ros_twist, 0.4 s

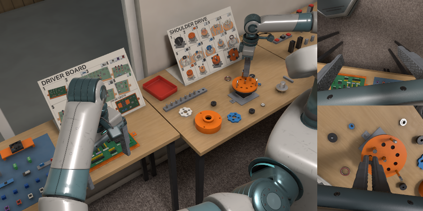R 483 -531 114, 0 0 -100, -34 94 0, 9. L 447 363 358, 0 0 -100, 0 100 0, 128. Base. Camera -40 654 1046, 51 -54 -66, -77 -63 -8

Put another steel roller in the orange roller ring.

right_twist: {linear: {x: -0.001, y: 0.001, z: -0.011}, angular: {x: 0.00, y: 0.00, z: 0.00}}
right_gripper: {position: 0.000}
left_twist: {linear: {x: 0.000, y: 0.000, z: 0.000}, angular: {x: 0.00, y: 0.00, z: 0.00}}
left_gripper: {position: 0.128}
cmd_vel: {linear: {x: 0.000, y: 0.000}, angular: {z: 0.000}}
